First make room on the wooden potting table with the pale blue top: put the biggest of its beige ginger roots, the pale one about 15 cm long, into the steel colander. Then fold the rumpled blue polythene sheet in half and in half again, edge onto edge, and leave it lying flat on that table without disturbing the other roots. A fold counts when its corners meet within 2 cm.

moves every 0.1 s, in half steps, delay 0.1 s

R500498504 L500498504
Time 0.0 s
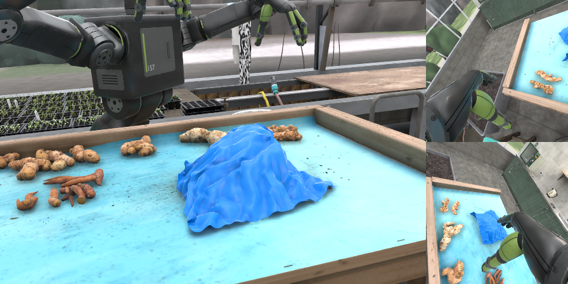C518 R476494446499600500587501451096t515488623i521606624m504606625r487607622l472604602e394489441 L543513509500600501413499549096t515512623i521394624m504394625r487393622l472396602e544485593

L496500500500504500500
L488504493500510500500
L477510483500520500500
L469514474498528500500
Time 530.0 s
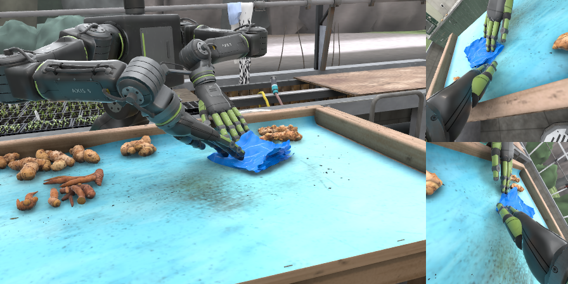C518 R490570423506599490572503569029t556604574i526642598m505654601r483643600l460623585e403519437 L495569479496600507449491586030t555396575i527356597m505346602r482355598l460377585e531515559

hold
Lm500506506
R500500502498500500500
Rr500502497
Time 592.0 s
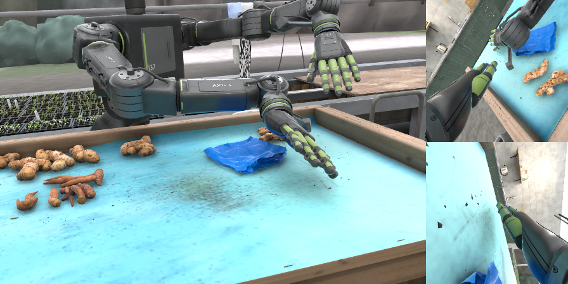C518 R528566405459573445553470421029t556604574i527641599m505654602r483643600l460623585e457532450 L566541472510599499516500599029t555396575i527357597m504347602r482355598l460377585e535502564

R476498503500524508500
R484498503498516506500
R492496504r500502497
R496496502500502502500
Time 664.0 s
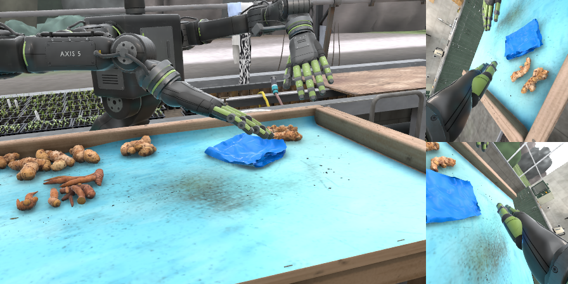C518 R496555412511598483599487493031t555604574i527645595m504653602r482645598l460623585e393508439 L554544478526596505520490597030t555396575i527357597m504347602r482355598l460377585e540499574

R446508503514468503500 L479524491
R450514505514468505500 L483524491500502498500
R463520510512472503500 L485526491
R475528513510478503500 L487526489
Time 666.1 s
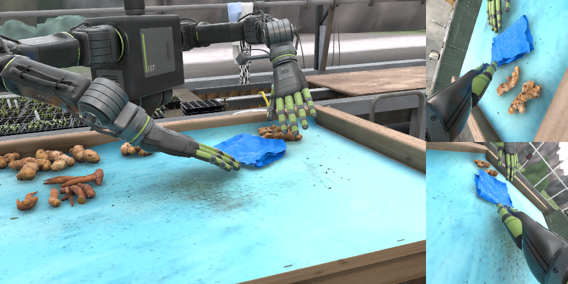C518 R485573418513599504595486528031t555604574i527645595m504653602r482645598l460623585e390512440 L545558470529595506521487597030t555396575i527357597m504347602r482355598l460377585e537506566

R507500510 L498500502
R505498510 L496504502
L494508502
L494510502
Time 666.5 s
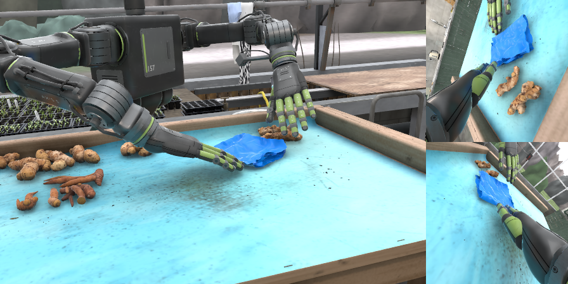C518 R486574420513599504595486529031t555604574i527645595m504653602r482645598l460623585e391512440 L545559470529595506521487597030t555396575i527357597m504347602r482355598l460377585e537506566

L496510500
L496510500
L496508500
L494508500
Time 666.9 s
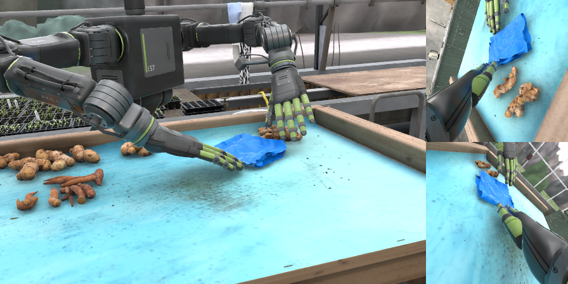C518 R486574420513599504595486529031t555604574i527645595m504653602r482645598l460623585e391512440 L544562470530595506521487597030t555396575i527357597m504347602r482355598l460377585e536507566

L494508498e494514492
L496508498e492516492
L498506500e494512492
L496508500e494514494
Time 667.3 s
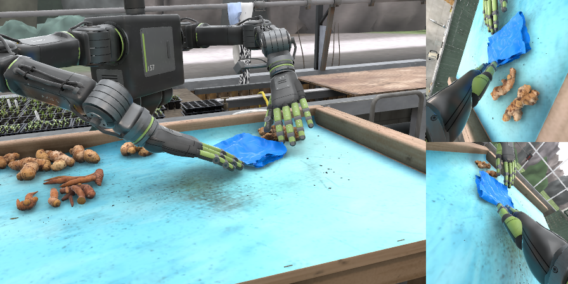C518 R486574420513599504595486529031t555604574i527645595m504653602r482645598l460623585e391511440 L543564469529595506521487597030t555396575i527357597m504347602r482355598l460377585e536509565

L496506498e494506494
Re504498498 L496506498e494506492
L496506500
L496502500
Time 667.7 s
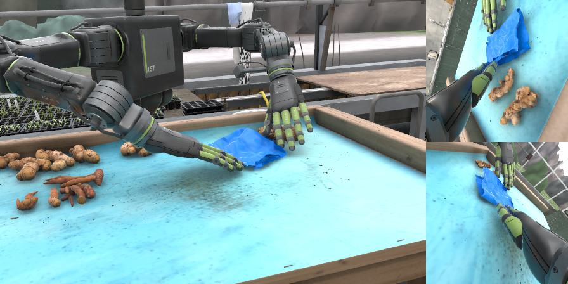C518 R486574420513599504595486529031t555604574i527645595m504653602r482645598l460623585e391512440 L543566468529595506521488597030t555396575i526356596m504347602r482355598l460377585e535511564

hold
hold
hold
hold
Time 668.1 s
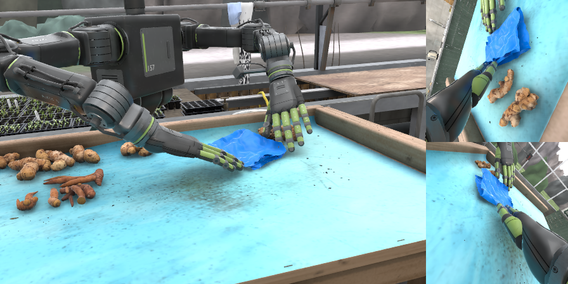C518 R486574420513599504595486529031t555604574i527645595m504653602r482645598l460623585e391511440 L542567467529595506521488597030t555396575i527357597m504347602r482355598l460377585e535512563

L500498504
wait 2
L500496504
L502492506
L504488508
L503488510
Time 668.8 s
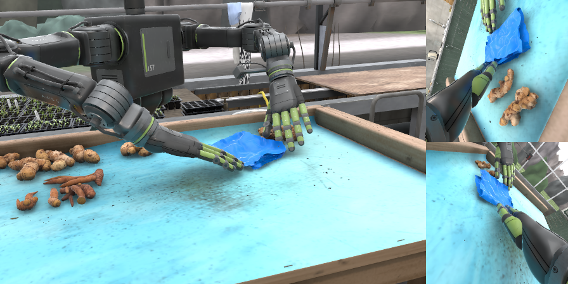C518 R486574420513599504595486529031t555604574i527645595m504653602r482645598l460623585e391511440 L543566468529595506521488597030t555396575i527357597m504347602r482355598l460377585e535512564

L503488510
L503486510
L505484510
L505480510
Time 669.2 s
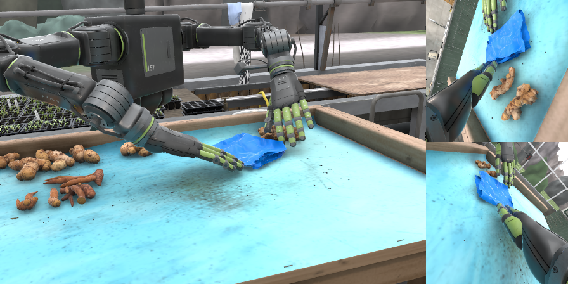C518 R486574420513599504595486529031t555604574i527645595m504653602r482645598l460623585e391511440 L544564469530595506521487597030t555396575i527357597m504347602r482355598l460377585e536511565

R496494500 L507478510
R490492495 L509476513
R486490493 L511476515
R484486493 L513472515
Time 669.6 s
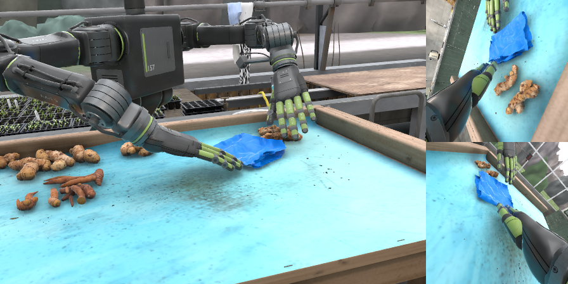C518 R485573419513599504595486529031t555604574i527645595m504653602r482645598l460623585e391511440 L545560471530595506521488597030t555396575i527357597m504347602r482355598l460377585e537509567

R485480491 L519464517
R485472491498500500500 L527456520
R483464491498500502500 L531452522
R481456491496500504500 L533452522
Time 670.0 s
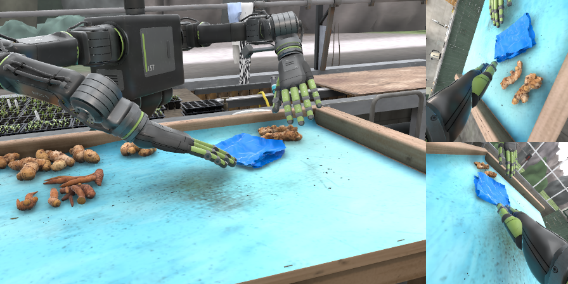C518 R482570417513599504595486529031t555604574i527645595m504653602r482645598l460623585e388511441 L550553474530595506522488597030t555396575i527357597m504347602r482355598l460377585e539506570

R483452491 L535454516498498506500
R483454491496500502500 L540460506495496510500
R486464491 L547470491493494518500
R490476495498500502500 L545482481491492523500
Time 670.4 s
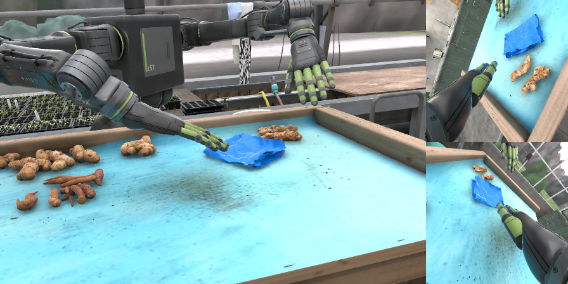C518 R478560414512599501595488529031t555604574i527645595m504653602r482645598l460623585e386510442 L558544477526596504521490597030t555396575i527357597m504347602r482355598l460377585e540503572

R494486500 L535492482491492521500
R498492502 L525494489493494514500
L512494499496498506500
L502496502
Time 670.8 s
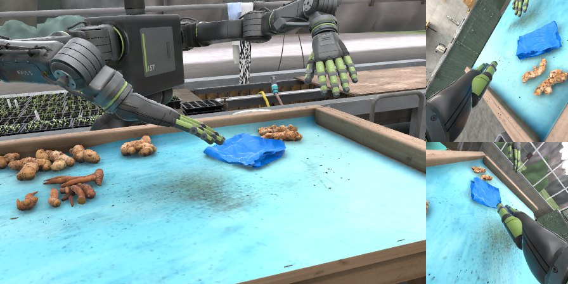C518 R477558413511599500595489529031t555604574i527645595m504653602r482645598l460623585e385510442 L565541473511599499516499599030t555396575i527357597m504347602r482355598l460377585e535504564

hold
hold
R510496503498506500500 L502490508e500486502
R522496501496514500500 L505482516
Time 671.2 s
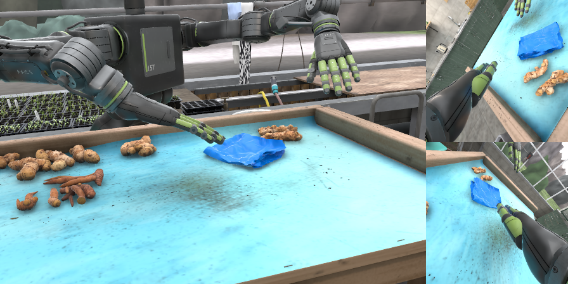C518 R477557413511599500595489529031t555604574i527645595m504653602r482645598l460623585e385510442 L566541472511599498516500599030t555396575i527357597m504347602r482355598l460377585e535504564

R538492502492522498500 L510468527
R550490503488528497500 L514462535
R556488503486530495500 L516456537
R556490503486532495500 L514458535
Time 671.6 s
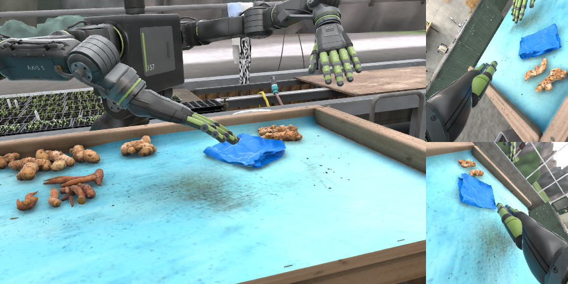C518 R485557413511599494598490515031t555604574i527645595m504653602r482645598l460623585e387509441 L568536477511599498517500599030t555396575i527357597m504347602r482355598l460377585e537500568

R556490503488532495500 L508466529
R556490503488532495500 L505476518
R554490503488532497500 L503490510
R552490503486532499500 L500496506
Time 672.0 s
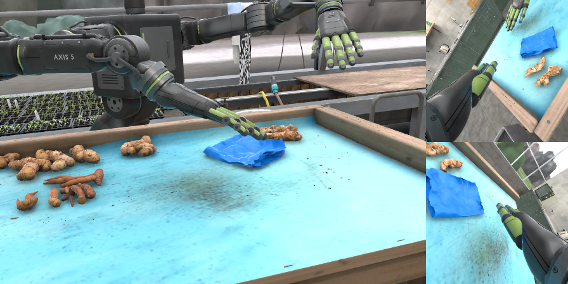C518 R497555412511598482599487492031t555604574i527645595m504653602r482645598l460623585e393509439 L570529482511599498516500599030t555396575i527357597m504347602r482355598l460377585e539497572

R548492503486532499500e553488487 L498498504e496500498
R542492502486532501500 Le496496496
R534490502486532503500
R528494504486530505500
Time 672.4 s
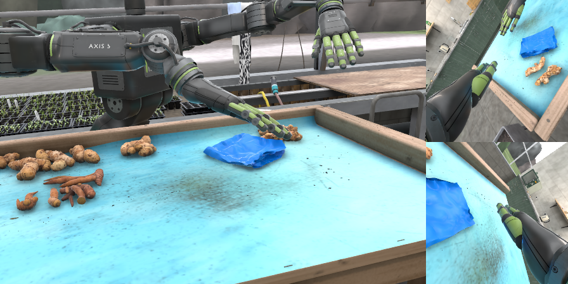C518 R507554412505595470595486471031t555604574i527645595m504653602r482645598l460623585e404506437 L570529483511599499516500599030t555396575i527357597m504347602r482355598l460377585e539497572

R524496503486530507500
R520494503485530509500
R516494503485530511500
R514496503485530511500
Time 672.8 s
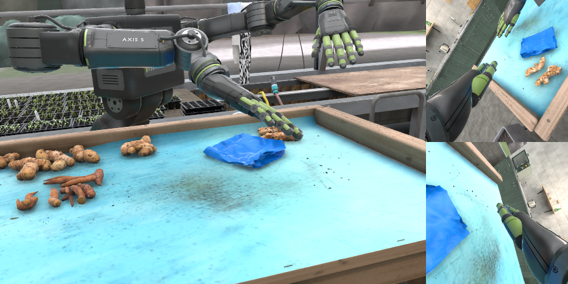C518 R512553412493592461586486451031t555604574i527645595m504653602r482645598l460623585e417505436 L570529482511599499516500599030t555396575i527357597m504347602r482355598l460377585e539497572

R516498503485530511500
R516498503487528511500
R514498503487528511500
R514496503485530511500
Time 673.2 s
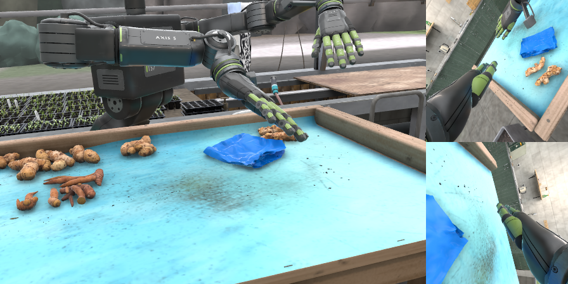C518 R515552412476586455575486435031t555604574i527645595m504653602r482645598l460623585e431504437 L570529483511599499516500599030t555396575i527357597m504347602r482355598l460377585e539497572

R516498503485530511500
R518498501485528511500
R520502501485528511500
R524508501485526509500
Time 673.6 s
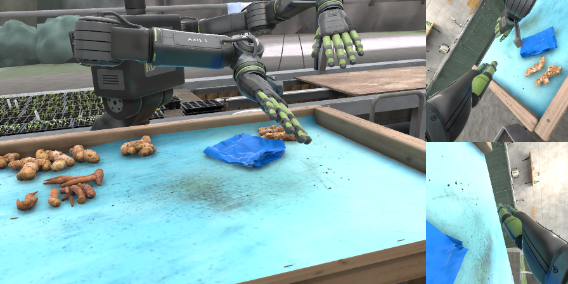C518 R518552411460579453560484421031t555604574i527645595m504653602r482645598l460623585e446505441 L570529483511599499516500599030t555396575i527357597m504347602r482355598l460377585e539497572

R524512501488518505500
R524514501492508502500
R520516501496498498500e521506513
R518518501498490494500
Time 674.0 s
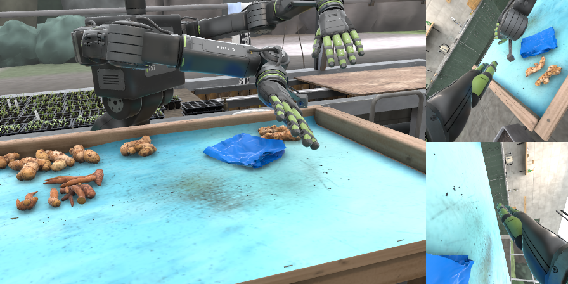C518 R523555411450573453549479415031t555604574i527645595m504653602r482645598l460623585e459508447 L571529483511599499516500599030t555396575i527357597m504347602r482355598l460377585e539497572

R518518503500488492500
R518520503500488492500
R518520503500486492500
R518518503500486492500
